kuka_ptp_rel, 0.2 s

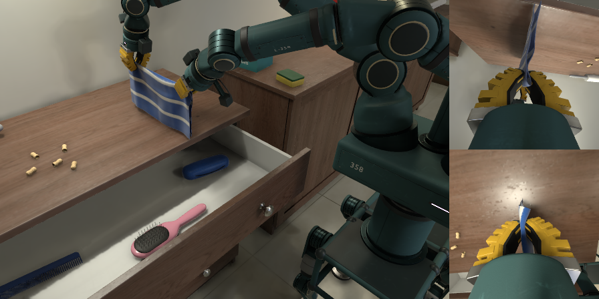R joints 56 33 11 60 -33 62 -129, 424 -746 974, 0 -28 -96, -100 0 0, 4. L joints -58 74 -4 51 30 36 126, 424 -505 976, 0 -71 -71, 100 0 0, 3. Torso joints 27. Camera 917 136 1365, -57 -58 -59, -72 70 1

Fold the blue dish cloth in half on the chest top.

R: PTP_REL {A1 -0.28, A2 -0.37, A3 0.02, A4 0.03, A5 0.00, A6 0.45, A7 0.13}
R: GRIP(5.6)
L: PTP_REL {A1 0.06, A2 -0.38, A3 -0.12, A4 -0.05, A5 -0.07, A6 0.46, A7 0.12}
L: GRIP(5.1)
